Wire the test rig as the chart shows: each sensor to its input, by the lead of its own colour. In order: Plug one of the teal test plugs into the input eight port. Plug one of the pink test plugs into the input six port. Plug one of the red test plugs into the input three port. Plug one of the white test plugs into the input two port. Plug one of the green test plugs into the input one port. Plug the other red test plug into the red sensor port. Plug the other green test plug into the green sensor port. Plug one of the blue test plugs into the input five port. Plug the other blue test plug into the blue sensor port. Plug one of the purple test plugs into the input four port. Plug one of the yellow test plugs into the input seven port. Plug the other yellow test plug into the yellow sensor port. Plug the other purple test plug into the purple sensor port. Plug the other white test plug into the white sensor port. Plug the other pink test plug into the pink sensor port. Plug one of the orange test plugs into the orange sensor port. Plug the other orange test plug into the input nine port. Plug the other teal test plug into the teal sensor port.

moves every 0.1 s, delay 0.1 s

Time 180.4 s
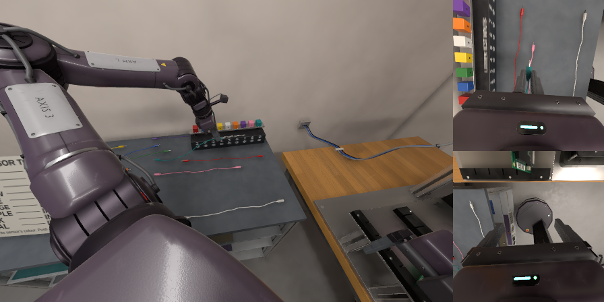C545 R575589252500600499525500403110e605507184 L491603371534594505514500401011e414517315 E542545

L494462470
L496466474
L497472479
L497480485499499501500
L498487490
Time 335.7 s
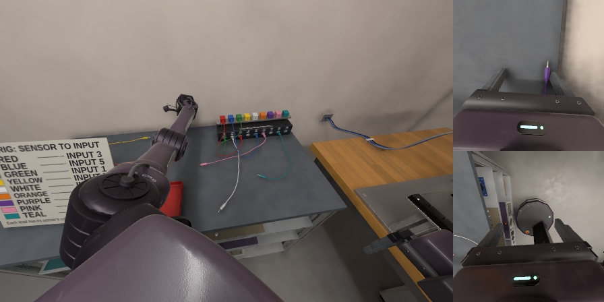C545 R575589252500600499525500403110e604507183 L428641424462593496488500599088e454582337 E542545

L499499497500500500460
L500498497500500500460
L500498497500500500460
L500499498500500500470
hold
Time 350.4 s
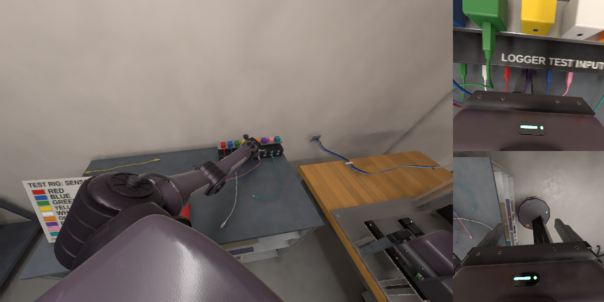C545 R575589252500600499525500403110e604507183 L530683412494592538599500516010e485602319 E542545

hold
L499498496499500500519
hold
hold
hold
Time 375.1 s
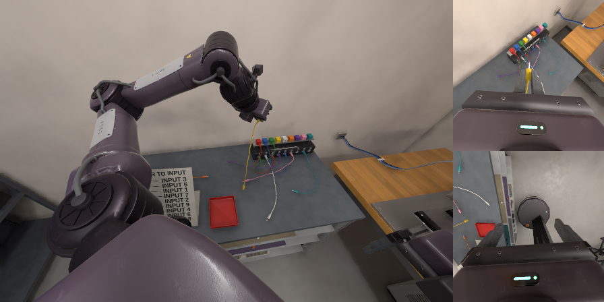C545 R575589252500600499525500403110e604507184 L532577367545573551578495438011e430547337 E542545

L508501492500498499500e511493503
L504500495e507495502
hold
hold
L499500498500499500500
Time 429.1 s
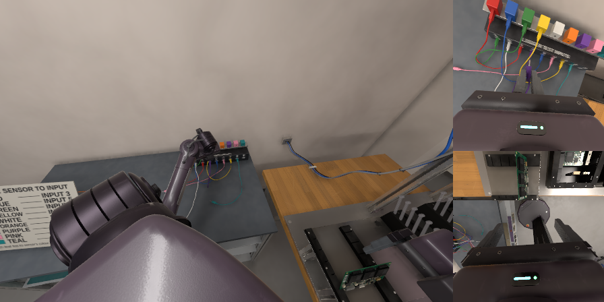C545 R575588252500600500525500403110e604507184 L480650388492589544593492534010e446623290 E542545

L543512521504509503500
L541515523504508504500
L537516525504507505500
L528516529500506504500
L518515533495505502500
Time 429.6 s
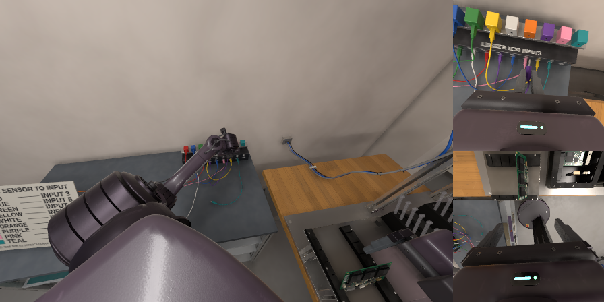C545 R575588252500600500525500403110e604506184 L502659401491586550598498520010e447612311 E542545

L508511529492503499500
L500507522491501498500
L498504514492500498500
L498501507495500499500
hold
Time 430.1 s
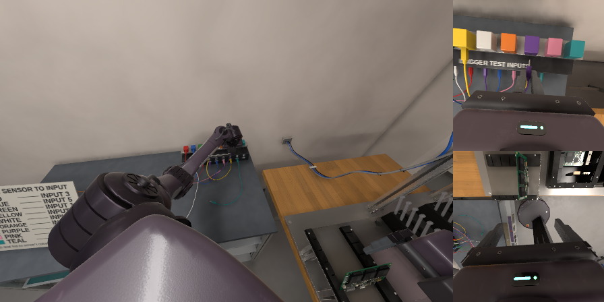C545 R575588252500600499525500403110e604506183 L505664414494593538599499516010e459607320 E542545

hold
L500498499
hold
hold
L501498499
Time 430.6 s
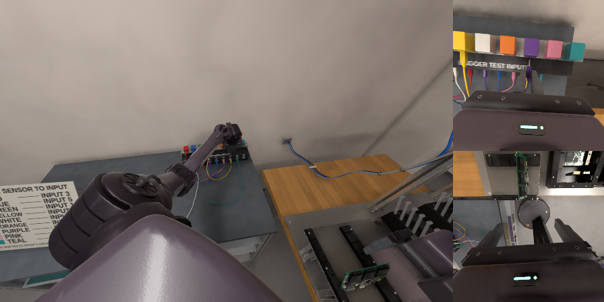C545 R575588252500600500525500403110e604506183 L505664414494593537599500516010e460607320 E542545

L502497499
L501497499
L500498500
hold
L499499500
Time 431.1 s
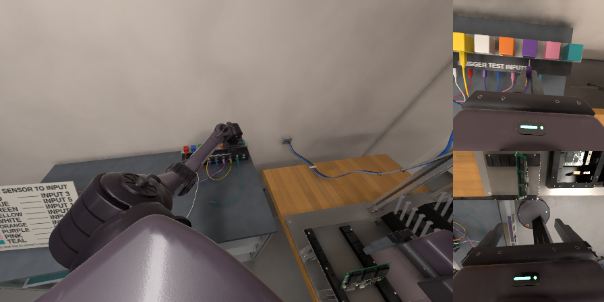C545 R575588252500600499525500403110e604506183 L505664415494593537599500516010e460606321 E542545

L499499500
L500499501
L500499502
L499498502
hold
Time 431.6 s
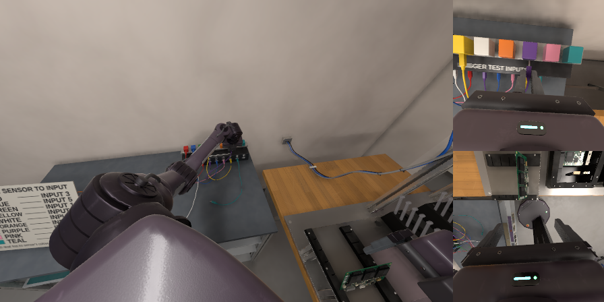C545 R575588252500600499525500403110e604506183 L505664416494593537599500516010e461605322 E542545

hold
L501498500
hold
hold
hold
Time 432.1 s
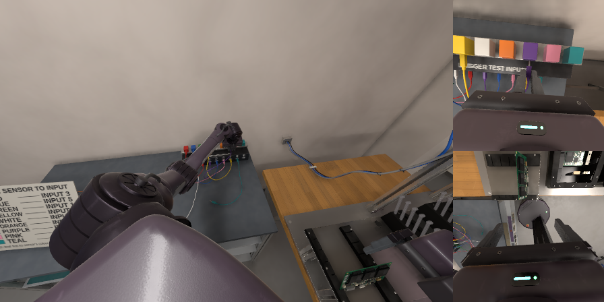C545 R575588252500600500525500403110e604506183 L505664416494593536599500516010e461605322 E542545

hold
hold
hold
hold
hold
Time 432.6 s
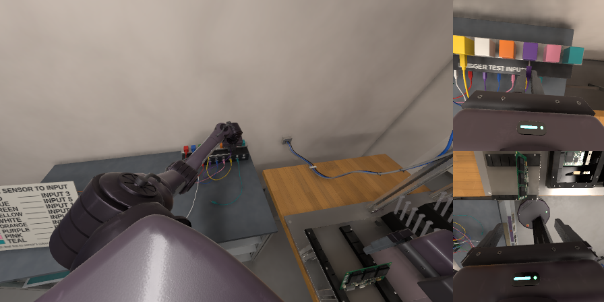C545 R575588252500600500525500403110e604506184 L505664416494593536599500517010e461605322 E542545

hold
hold
L500498502
L499498505
L500497506
L500497506
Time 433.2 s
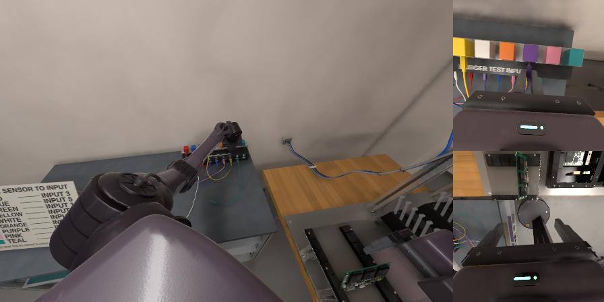C545 R575588252500600500525500403110e604506184 L505664418494593536599500516010e461604323 E542545

L500497506
L500497506
L500497507
L500497508
L500497507
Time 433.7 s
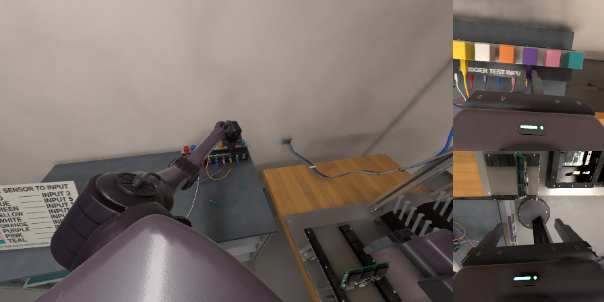C545 R575588253500600500525500403110e604507184 L504664420494593535599501516010e463603325 E542545

hold
hold
L500497502
L501497500
L501497498
L502497497
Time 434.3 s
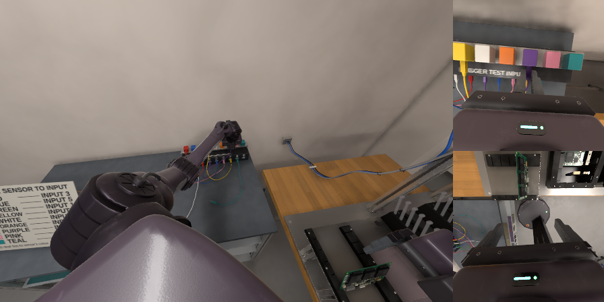C545 R575588252500600499525500403110e604506183 L504664419494593536599500517010e462603324 E542545

L502497496
L502497495
hold
hold
L502497495500500500519
hold
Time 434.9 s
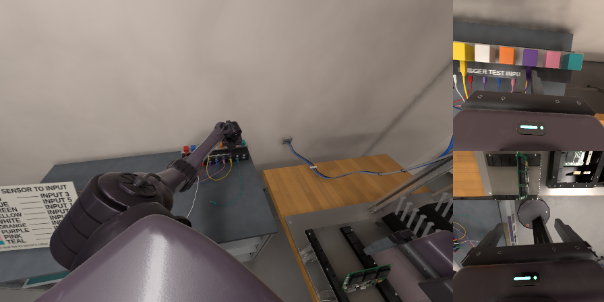C545 R575588252500600499525499403110e604506182 L505664418494593537599500517010e461604322 E542545

hold
hold
hold
hold
hold
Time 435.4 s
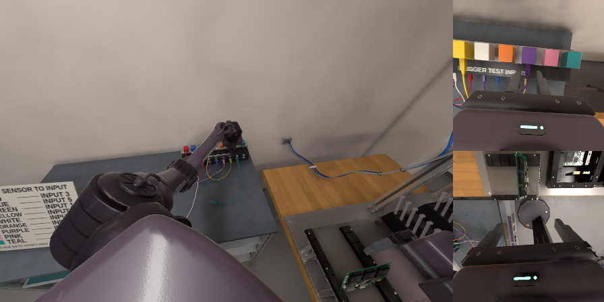C545 R575588252500600500525500403110e604507183 L505664418494593537599500517029e461604323 E542545

hold
hold
L499499498
L498498498
hold
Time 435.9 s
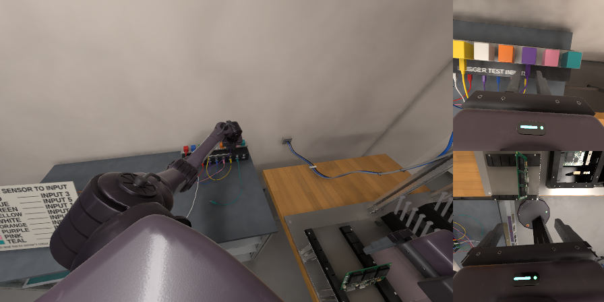C545 R575588252500600499525500403110e604506183 L505664418494593537599500517029e461604323 E542545

hold
hold
L500495498501500500500
L500488497502500500500
L499478496504500501500
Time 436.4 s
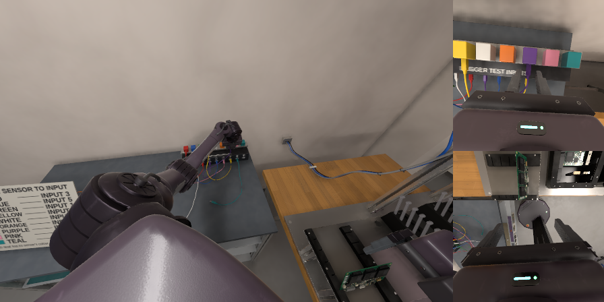C545 R575588252500600499525500403110e604506183 L505662418494592538599500517029e461604323 E542545

L498471494506498501500
L493475487505492499500e490507493
L487484481503487498500
L483492480501485497500
L483498480499484496500
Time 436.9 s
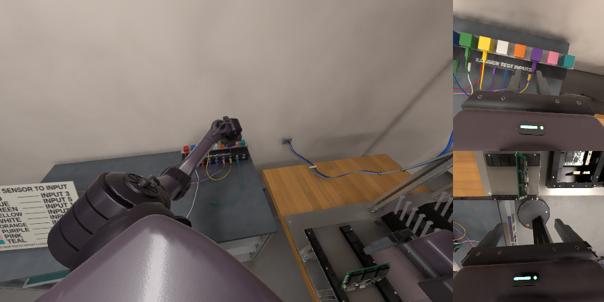C545 R575588252500600499525500403110e604506183 L501651412489589544595497530029e456609318 E542545

L483501480499484497500
L483501480499484497500
L484501480500484496500
L484501479500484496500
L484501479500484497500
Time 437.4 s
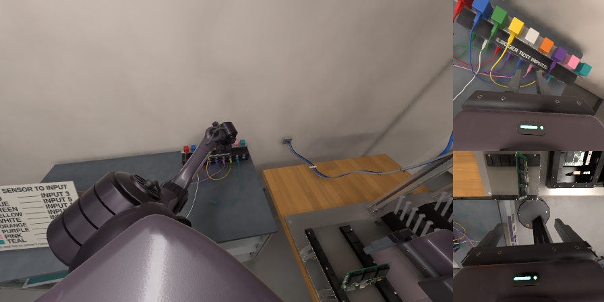C545 R575588252500600499525500403110e604506183 L492652402484591539581490557029e453616308 E542545

L484500480501485497500
L484500480501485497500
L484501480501484496500
L484501480501484496500
L484501480501484497500
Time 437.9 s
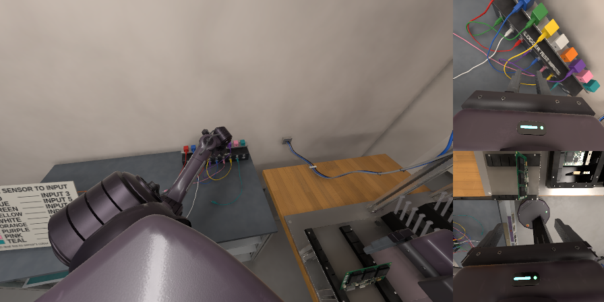C545 R575588252500600499525500403110e604506183 L483653391479592534560484579029e450620298 E542545

L484501480501484497500
L484502480502485497500
L483501480502485497500
L482500480502485497500
L484500480502485498500
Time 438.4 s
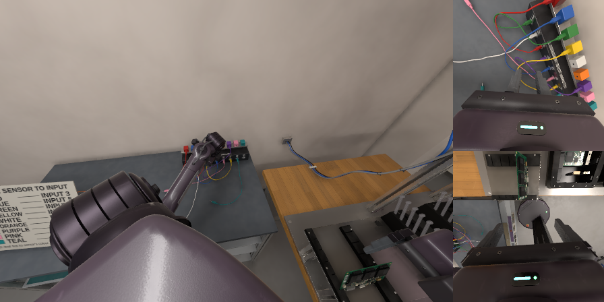C545 R575588252500600499525500403110e604506184 L473654380475592530530478593029e444623286 E542545

L485501480502484498500
L485501479503484498500
L485501478503484498500
L484502476502484498500e491499483
L483503475501485499500
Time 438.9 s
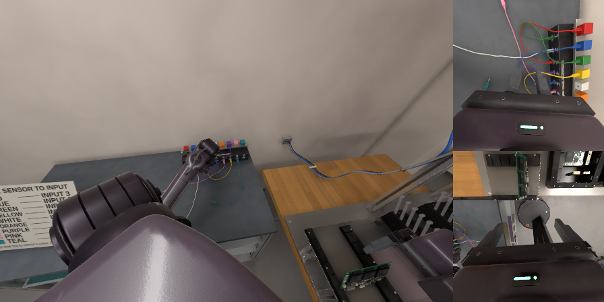C545 R575588252500600499525500403110e604506184 L466654369471592527503473596029e438623279 E542545

L482504473501485500500
L482505470501484500500
L481506467500483500500
L480508465499484500500
L480511462498484501500
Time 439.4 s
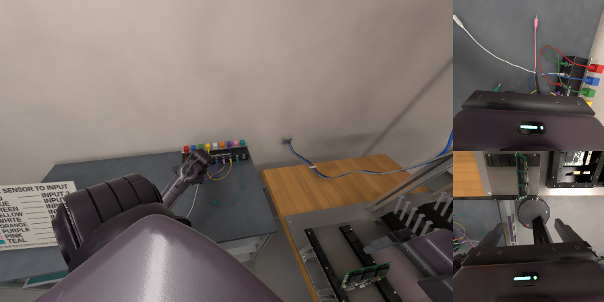C545 R575588253500600499525500403110e604506184 L456658353465592518474472592029e430621268 E542545

L480513459496484501500
L481514456495484500500e496493470
L481514455495485500500e498492468
L481514456495485501500e499491469
L481514457495485500500
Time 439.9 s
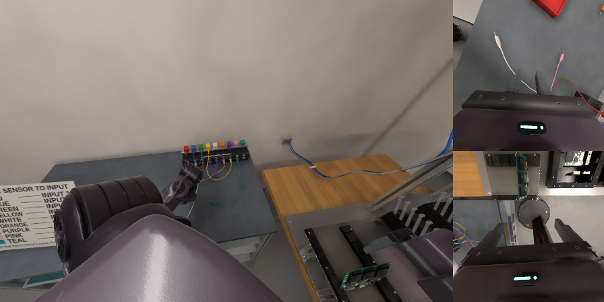C545 R575588253500600499525500403110e604506184 L445665330461592500448478582029e426616252 E542545

L482514456495485499500
L484514458495485499500
L490515468494486497500
L496516479493487495500
L501514488493489494500
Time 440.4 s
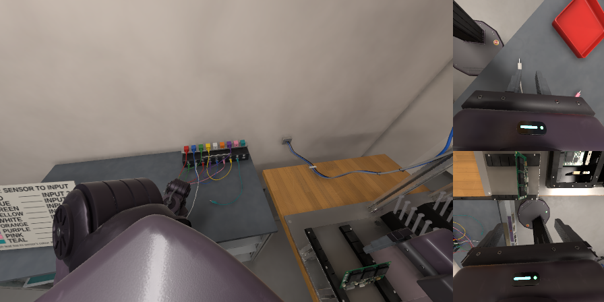C545 R575588253500600500525500403110e604507185 L438674310468592480426489566029e431612235 E542545

L502512493495491494500
L502509495497494496500
L501505496498497498500
L500501498499499499500
hold
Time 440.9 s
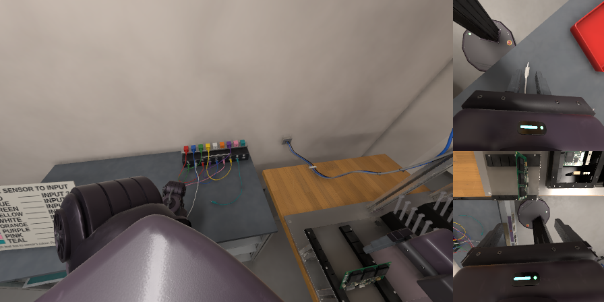C545 R575588253500600500525500403110e604507184 L439679307478593469418499557029e442616235 E542545

L499500499
hold
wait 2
L500501499
L500504500500501500500
L500509500500502500500
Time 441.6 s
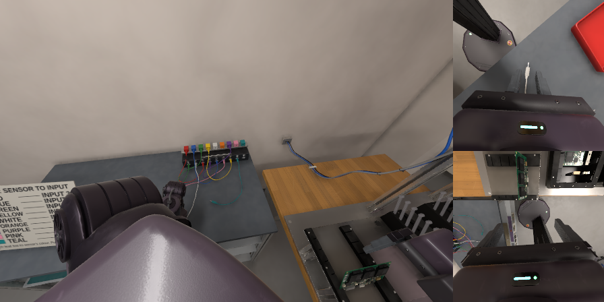C545 R575588253500600500525500403110e604507184 L439679307478593469418499557029e442616235 E542545

L500512499500503500500
L499513499501503500500
L499512499501503499500
L500508499500503499500
L500505500
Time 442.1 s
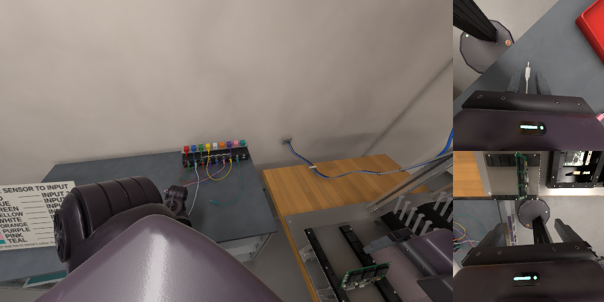C545 R575588253500600500525500403110e604507184 L439686307477593471421500561029e442616235 E542545

hold
hold
L500500499
hold
L499500499
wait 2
L500501499
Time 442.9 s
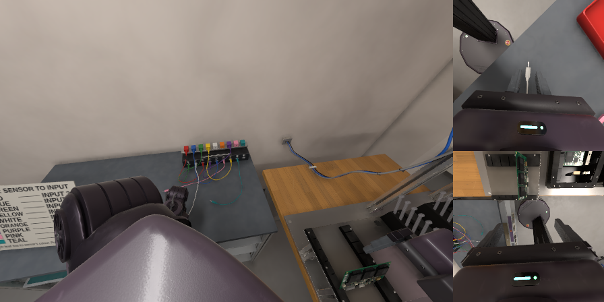C545 R575588253500600500525500403110e604507184 L439687307477593471421500562029e442616235 E542545

L500504499
L500506499
L500506500
L500506500
L500505499500500501500
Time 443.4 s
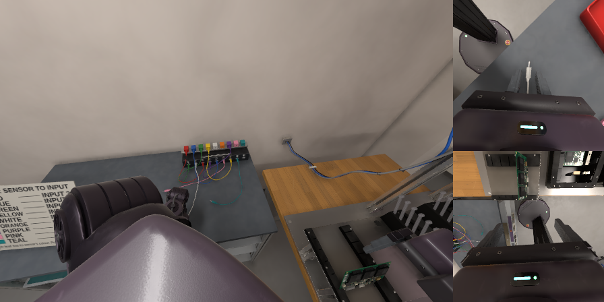C545 R575588253500600500525500403110e604507184 L439689307477593471421500562029e442617236 E542545

L500503499
hold
L500501499
L500500499500500499471
hold
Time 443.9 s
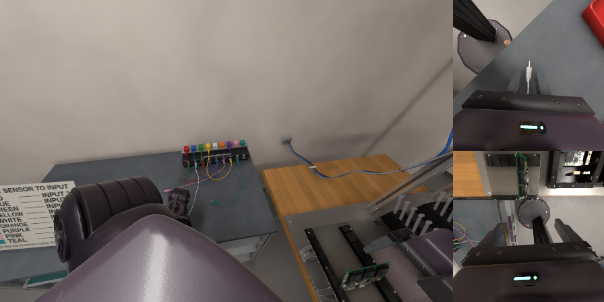C545 R575588253500600500525500403110e604507184 L440691307476593471421499562029e441617236 E542545

hold
hold
hold
hold
hold
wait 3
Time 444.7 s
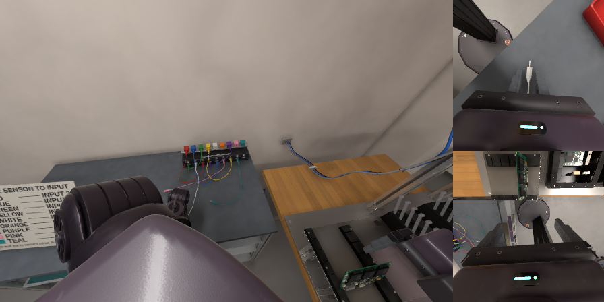C545 R575588253500600500525500403110e604507184 L440691307477593471421500562018e442617236 E542545

hold
hold
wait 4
L500501500
hold
hold
